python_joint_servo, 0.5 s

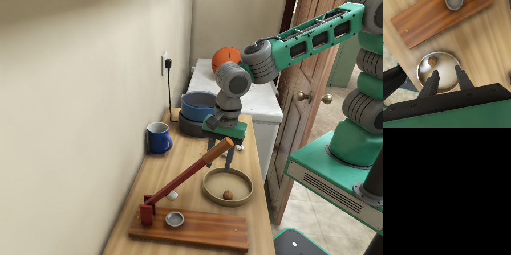R joints -64 9 20 94 -1 56 -56, 260 427 105, 1 3 -100, 86 51 2, 41. Torso joints 530. Camera -156 894 588, 66 -56 -50, -62 -78 6
arm.servo_j([-1.125, 0.154, 0.341, 1.638, -0.016, 0.978, -0.969])
arm.gripper.move(0.041)
torso.move(0.530)

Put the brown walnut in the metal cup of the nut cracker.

arm.servo_j([-1.228, 0.124, 0.359, 1.687, 0.000, 0.977, -1.114])
